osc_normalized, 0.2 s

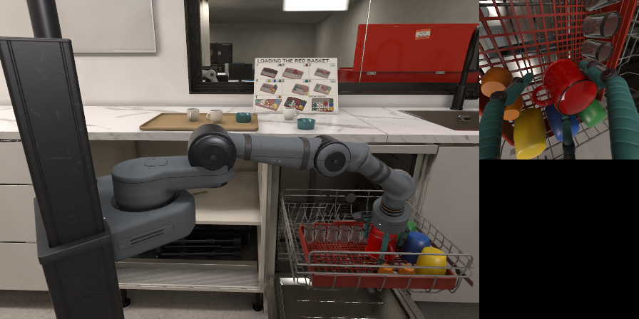R 751 -235 361, 33 19 -93, -1 98 19, 106. Base. Camera -113 -624 958, 55 77 -33, 81 -58 0

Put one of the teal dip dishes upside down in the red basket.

[0.000, 0.000, 0.044, 0.000, 0.000, 0.000, -0.66, 0.000, 0.000, 0.000]
